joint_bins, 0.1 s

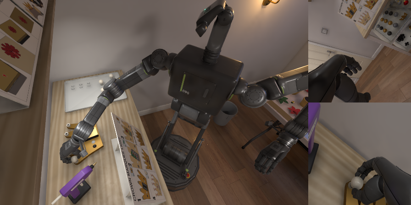R joints 38 42 -36 79 22 -71 56, 566 -400 59, 1 1 -100, 82 -57 0, 27, tips 15 26 124, 24 68 125, 6 68 125, -10 40 60, -21 39 55. L joints 39 138 -114 139 57 26 -30, 113 435 162, 36 27 -89, -77 63 -11, 60, tips 15 -9 124, 21 -84 125, 4 -84 125, -12 -85 122, -27 -84 111. Torso joints 375. Base. Camera 632 90 896, -58 -31 -75, -53 85 5

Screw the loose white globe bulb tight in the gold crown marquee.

134 116 130 116 113 106 154 32 128 128 128 128 128 128 128 128 128 128 128 127 128 128 128 128 128 128 128 128 128 128 159 128 128 128 128 128 128 128 128 128 128 128 128 128 128 128 128 128 128 128
